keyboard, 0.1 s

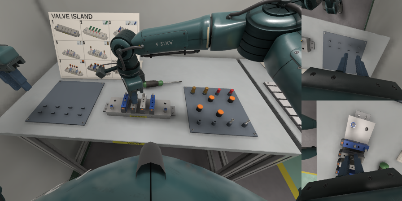R -66 363 336, 1 100 0, -40 0 92, 15. L -410 272 307, 0 100 0, -100 0 7, 24. Base. Head 0 48. Camera 427, 0 74 67, 100 0 0

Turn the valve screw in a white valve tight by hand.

R> q12
